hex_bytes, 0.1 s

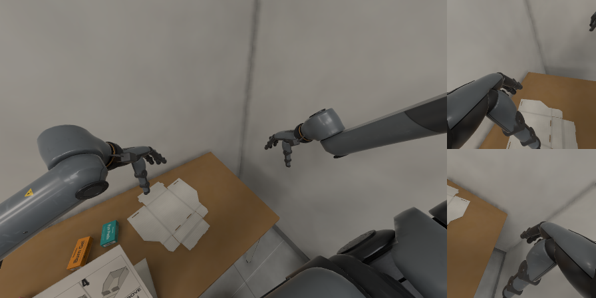R 221 407 451, 0 100 0, -41 0 91, 96, tips 17 -13 122, 29 106 123, 6 107 125, -18 107 121. L -219 361 310, 20 98 -1, -2 -1 -100, 96, tips 17 13 122, 29 -106 123, 6 -107 125, -18 -107 121. Base. Camera 758, 0 64 77, 100 0 0

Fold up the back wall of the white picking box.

80C8068038008008000008008008008008008008008008008008008007FC8037F98008008000008008008008008008008008008008008008007FA800809
